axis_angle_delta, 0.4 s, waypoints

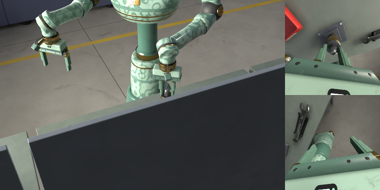R 379 -276 1091, 0 0 -100, 0 -100 0, 110. L 313 211 1024, 0 1 -100, 13 -99 0, 36. Base. Camera 1418 590 1927, -72 -32 -62, -38 92 -4

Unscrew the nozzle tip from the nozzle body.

right position: 0.0 0.0 0.0
left position: 0.0 0.0 0.0; rotation: 0.00 0.01 -1.00 50.8
base: 0.0 0.0 0.0
